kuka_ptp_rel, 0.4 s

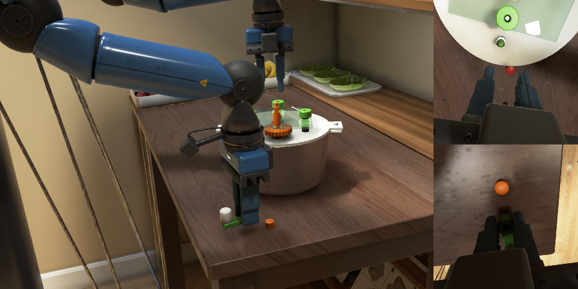R joints 8 -11 85 0 -74 -12, 334 -252 36, -1 0 -100, 7 -100 0, 21. L joints -26 15 80 3 -94 -82, 481 5 177, -1 -5 -100, -95 32 -1, 28. Torso joints 845. Base. Camera 129 -961 447, 21 91 -36, 96 -25 -8

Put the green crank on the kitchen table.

R: PTP_REL {A1 0.09, A2 1.23, A3 -4.72, A4 -0.01, A5 3.62, A6 2.49}
R: GRIP(0.0)
L: PTP_REL {A1 -4.61, A2 3.20, A3 -3.54, A4 -2.69, A5 -0.08, A6 1.31}
